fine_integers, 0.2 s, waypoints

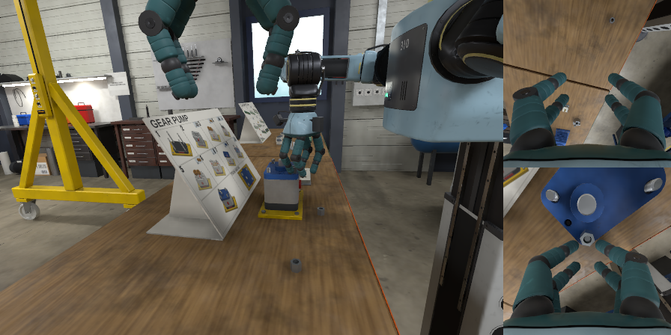R 317 26 126, 0 0 -100, -63 -78 0, 22, tips 19 -19 131, 19 19 131, -19 19 131, -19 -18 131. L 378 378 310, 0 0 -100, -96 -27 0, 57, tips 18 37 131, 19 -36 131, -19 -37 131, -19 37 131. Base. Camera 306 603 294, 22 -94 -27, -98 -22 -5
31651,2619,12610,-29620,10413,-34,2212,1852,-1900,13097,1857,1932,13144,-1857,1883,13115,-1857,-1849,13110,37842,37807,30998,25049,-18950,-5,5706,1830,3680,13079,1857,-3646,13108,-1857,-3669,13131,-1857,3653,13117,0,0,0

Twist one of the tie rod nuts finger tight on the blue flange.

32473,1895,12393,-29629,10409,29,2133,1866,-1911,13066,1857,1884,13144,-1857,1858,13126,-1857,-1815,13068,37990,37581,31007,25048,-18953,-24,5815,1831,3730,13079,1857,-3662,13110,-1857,-3671,13130,-1857,3673,13116,0,0,0
